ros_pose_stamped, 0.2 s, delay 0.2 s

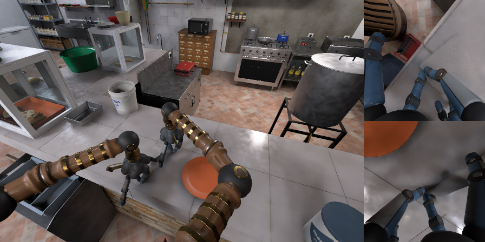R 680 -568 25, -1 0 -100, 77 64 -1, 0, tips 0 -12 183, 130 0 169, 0 7 182, -130 0 169. L 562 -353 24, 0 0 -100, 77 64 0, 0, tips 0 11 182, 127 0 171, 0 -8 183, -129 0 171. Camera 88 -375 771, 70 -30 -65, -40 -92 -1
right_pose: {position: {x: 0.6799, y: -0.5685, z: 0.0248}, orientation: {x: -0.424, y: -0.906, z: 0.002, w: 0.003}}
right_gripper: {position: 0.0000}
right_thumb: {thumb_x: 0.0000, thumb_y: -0.0120, thumb_z: 0.1825}
right_index: {index_x: 0.1302, index_y: 0.0000, index_z: 0.1690}
right_middle: {middle_x: -0.0004, middle_y: 0.0068, middle_z: 0.1824}
right_ring: {ring_x: -0.1305, ring_y: 0.0000, ring_z: 0.1687}
left_pose: {position: {x: 0.5624, y: -0.3531, z: 0.0236}, orientation: {x: -0.426, y: -0.905, z: -0.001, w: 0.001}}
left_gripper: {position: 0.0000}
left_thumb: {thumb_x: 0.0000, thumb_y: 0.0107, thumb_z: 0.1820}
left_index: {index_x: 0.1274, index_y: 0.0000, index_z: 0.1709}
left_middle: {middle_x: 0.0001, middle_y: -0.0075, middle_z: 0.1825}
left_ring: {ring_x: -0.1289, ring_y: 0.0000, ring_z: 0.1711}

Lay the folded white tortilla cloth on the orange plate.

right_pose: {position: {x: 0.6826, y: -0.5678, z: 0.0418}, orientation: {x: -0.424, y: -0.906, z: 0.002, w: 0.003}}
right_thumb: {thumb_x: 0.0000, thumb_y: 0.0084, thumb_z: 0.1710}
right_index: {index_x: 0.1170, index_y: 0.0000, index_z: 0.1757}
right_middle: {middle_x: -0.0003, middle_y: -0.0180, middle_z: 0.1685}
right_ring: {ring_x: -0.1175, ring_y: 0.0000, ring_z: 0.1754}
left_pose: {position: {x: 0.5654, y: -0.3519, z: 0.0406}, orientation: {x: -0.426, y: -0.905, z: -0.001, w: 0.002}}
left_thumb: {thumb_x: 0.0000, thumb_y: -0.0092, thumb_z: 0.1707}
left_index: {index_x: 0.1169, index_y: 0.0000, index_z: 0.1766}
left_middle: {middle_x: -0.0001, middle_y: 0.0187, middle_z: 0.1677}
left_ring: {ring_x: -0.1262, ring_y: 0.0000, ring_z: 0.1728}
